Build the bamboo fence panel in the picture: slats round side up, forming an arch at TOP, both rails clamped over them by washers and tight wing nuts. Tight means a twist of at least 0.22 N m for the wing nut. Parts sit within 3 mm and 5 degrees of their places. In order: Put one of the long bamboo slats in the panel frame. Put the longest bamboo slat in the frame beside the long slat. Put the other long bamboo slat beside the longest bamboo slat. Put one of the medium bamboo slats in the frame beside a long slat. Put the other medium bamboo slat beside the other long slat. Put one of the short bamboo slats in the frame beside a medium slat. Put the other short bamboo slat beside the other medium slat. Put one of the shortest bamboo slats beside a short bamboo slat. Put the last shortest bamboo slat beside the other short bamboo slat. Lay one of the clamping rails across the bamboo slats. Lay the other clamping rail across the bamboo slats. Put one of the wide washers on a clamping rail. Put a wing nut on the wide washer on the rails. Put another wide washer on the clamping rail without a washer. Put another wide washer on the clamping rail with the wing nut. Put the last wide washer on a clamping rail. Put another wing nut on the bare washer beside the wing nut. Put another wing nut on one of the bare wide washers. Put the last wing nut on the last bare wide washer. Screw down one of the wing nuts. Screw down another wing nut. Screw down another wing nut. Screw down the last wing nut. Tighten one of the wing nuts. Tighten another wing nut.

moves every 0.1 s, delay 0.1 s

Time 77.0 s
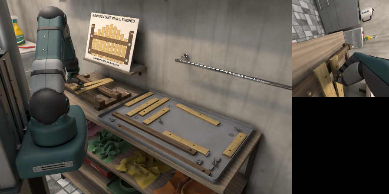C527 R400642570543582539422511562000t515538624i516557626m506544574e414533471

R501498499
R500492500
R500485500i500501501
R500479500i499502501
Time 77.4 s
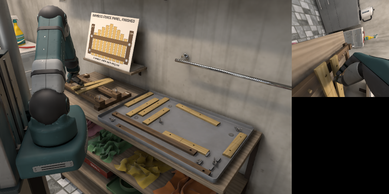C527 R401641569543582538422512562000t515538624i517553624m506544574e414533470

R500474499i499502501
R500472500
R500482500i500501500
Ri500501500
